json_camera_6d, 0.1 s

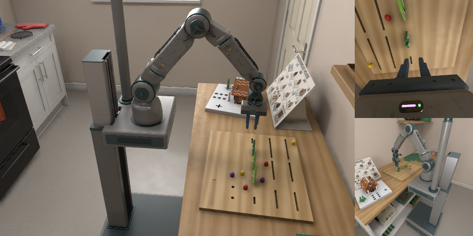R 339 37 1482, 1 84 55, -98 -10 16, 25. Base. Camera 984, -1 -84 -55
{"arm": {"position": [0.339, 0.037, 1.482], "rotation": [-0.190, 0.540, -0.820, -0.982, -0.096, 0.164], "gripper": 0.025}, "base": [0.000, 0.000, 0.000]}

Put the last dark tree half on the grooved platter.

{"arm": {"position": [0.348, 0.060, 1.455], "rotation": [-0.176, 0.539, -0.824, -0.984, -0.085, 0.155], "gripper": 0.025}, "base": [0.000, 0.000, 0.000]}
